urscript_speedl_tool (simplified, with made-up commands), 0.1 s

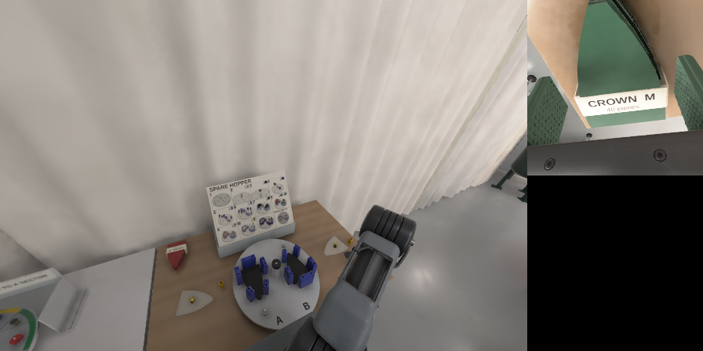R 457 779 461, 0 100 0, -34 0 94, 94. Base. Camera 1643, 0 54 84, 100 0 0

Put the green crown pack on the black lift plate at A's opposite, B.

speedl(in_tool([0.001, 0.000, 0.079, 0.00, 0.00, 0.08]), a=5)
rq_move(0)
set_base([0.000, 0.000, 0.00])
